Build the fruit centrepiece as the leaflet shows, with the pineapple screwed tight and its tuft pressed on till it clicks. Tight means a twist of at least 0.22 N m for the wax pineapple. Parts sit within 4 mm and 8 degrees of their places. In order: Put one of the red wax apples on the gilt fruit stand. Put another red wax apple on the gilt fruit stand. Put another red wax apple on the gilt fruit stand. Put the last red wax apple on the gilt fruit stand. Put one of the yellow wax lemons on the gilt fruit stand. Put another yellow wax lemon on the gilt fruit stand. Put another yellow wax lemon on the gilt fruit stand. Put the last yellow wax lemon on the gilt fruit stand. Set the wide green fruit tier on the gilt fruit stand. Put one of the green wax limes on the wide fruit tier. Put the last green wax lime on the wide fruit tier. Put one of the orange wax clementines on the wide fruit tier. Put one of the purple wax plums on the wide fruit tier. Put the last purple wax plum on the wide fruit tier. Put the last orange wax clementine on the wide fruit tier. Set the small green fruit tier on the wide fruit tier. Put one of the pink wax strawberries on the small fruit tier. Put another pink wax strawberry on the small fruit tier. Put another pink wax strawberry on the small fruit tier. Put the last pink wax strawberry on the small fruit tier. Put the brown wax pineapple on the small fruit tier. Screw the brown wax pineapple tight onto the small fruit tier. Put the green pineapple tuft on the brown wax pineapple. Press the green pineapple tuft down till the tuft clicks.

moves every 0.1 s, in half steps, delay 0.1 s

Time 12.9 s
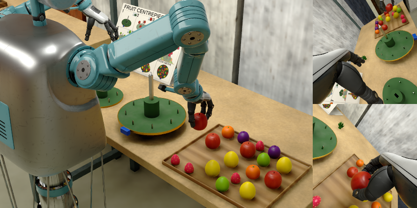C530 R533716588500600500564500577046t516515624i521576625m504577625e518609527 L440690702501600500402501519096t515512623i521394624m504394625e351667698

R546486477500522500500e493514453
R540492475500522500500e498532442
R530498478500520500500e503554432
R519504483498516498500e505572430
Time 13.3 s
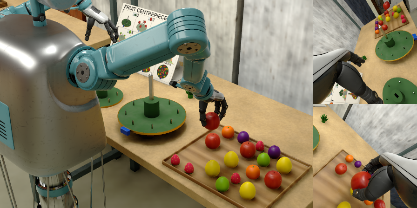C530 R542714583500600501575500566046t516515624i521576625m504577625e517612517 L440690702501600500402501519096t515512623i521394624m504394625e351667698

R511508491498512498500e503586434
R502510496500510500500e500596440
R498510500500508500500e498604446
R496510502e495610458
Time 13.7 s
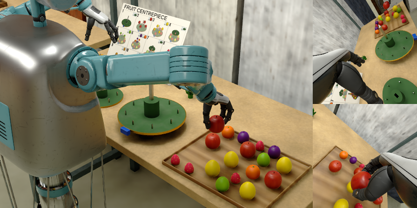C530 R545715581500600500582500557046t516515624i521576625m504577625e517635501 L440690702501600500402501519096t515512623i521394624m504394625e351667698

R494512506500504500500e494606473
R489514513e497590488
R480520523e500582504 Le500504500
R465524538500494500500e505586518
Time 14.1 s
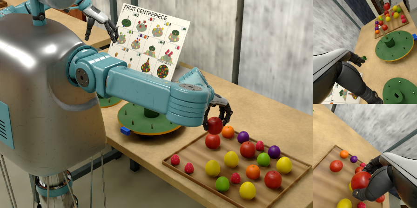C530 R544717582500600500583500555046t516515624i521576625m504577625e516650497 L440690702501600500402501519096t515512623i521394624m504394625e351667698

R452520557500486498500e509590535
R441518564498482500500e509588545
R439508568500478500500e508578553
R439500564500474500500e506566553
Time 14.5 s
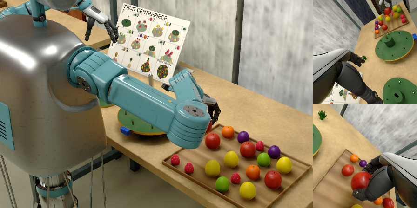C530 R534722592500600500579500562046t516515624i521576625m504577625e518669503 L440690702501600500402500519096t515512623i521394624m504394625e351668698

R444496558500474500500e504554550
R450492552500476500500e505540546
R457492541502478500500
R468494530502482500500
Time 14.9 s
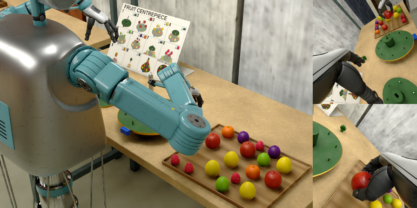C530 R521721606500600500565500576046t516515624i521576625m504577625e519682516 L440690702501600501402500519096t515512623i521394624m504394625e351668698

R481494519500490500500
R491496509500496500500
hold
R498500500
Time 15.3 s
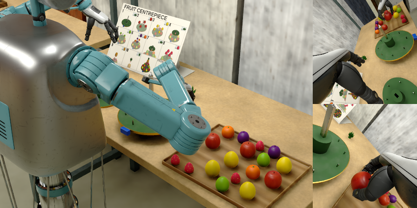C530 R518720610501600500559500580046t516515624i521576625m504577625e519684519 L440690702501600500402500519096t515512623i521394624m504394625e351668698

hold
hold
R488502503t501527494m501490498
R467506508
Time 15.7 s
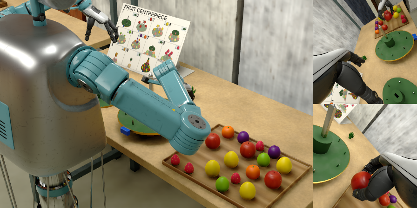C530 R518720610501600500559499580046t516515624i521576625m504577625e519684519 L440690702501600500402501519096t515512623i521394624m504394625e351668698

R447510510
R433514513
R420516518
R412516524
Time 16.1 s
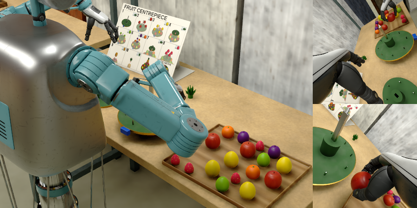C530 R508722612501600500559499580046t515515624i521576625m504577625e517690524 L440690702501600500402500519096t515512623i521394624m504394625e351668698

R412516530
R417514536
R423512542
R428512547e464536582
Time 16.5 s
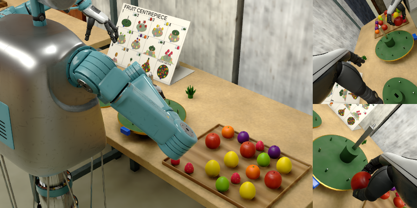C530 R490726618501600500560499580046t515515624i521576625m504577625e511702538 L440690702501600501402500519096t515512623i521394624m504394625e351668698

R438514546
R451518540
R464522531
R476526520
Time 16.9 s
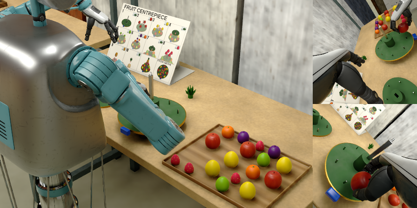C530 R477729628501600500560499580046t515515624i521575625m504577625e503709554 L440690702501600500402500519096t515512623i521394624m504394625e352668698

R487520511
hold
hold
R500500500
